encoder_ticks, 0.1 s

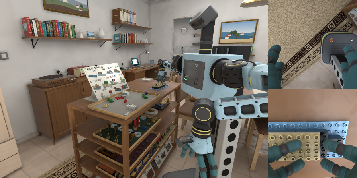R joints -59 38 91 81 -119 103 -102, -4 -723 40, 1 -3 -100, -80 -61 1, 31, tips 19 -24 109, 19 24 109, -19 21 108, -19 -21 107. L joints 72 101 -93 137 -103 74 -52, 283 344 -1, 0 0 -100, 0 -100 0, 112, tips 19 66 131, 19 -66 131, -19 -66 131, -19 66 131. Torso joints 669. Base. Camera 588 734 421, -19 -94 -27, -98 20 -2
1377,2483,3083,2969,697,3225,883,31,19,-24,109,19,24,109,-19,21,108,-19,-21,107,2867,3195,990,3609,881,2887,1458,112,19,66,131,19,-66,131,-19,-66,131,-19,66,131,669,0,0,2048

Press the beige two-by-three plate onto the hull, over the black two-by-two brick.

1359,2516,3114,2946,709,3273,926,34,19,-24,109,19,24,109,-19,25,109,-19,-24,109,2866,3194,990,3609,880,2886,1458,112,19,66,131,19,-66,131,-19,-66,131,-19,66,131,669,0,0,2048
